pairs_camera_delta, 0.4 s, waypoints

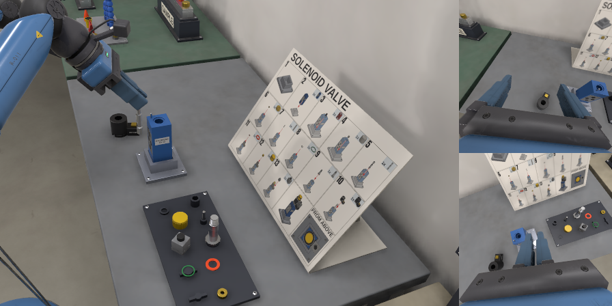R -181 -107 860, 57 54 62, 21 63 -74, 11. L -312 -242 1041, 65 22 73, 47 64 -61, 94. Base. Camera 709, 7 -77 -63

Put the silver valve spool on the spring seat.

R: position x=+25 y=-34 z=+54 rotation rx=-0.1 ry=+0.1 rz=+0.0 grip=-11 | L: position x=+0 y=+0 z=+0 | base forward=+0 left=+0 turn_left=+0.0
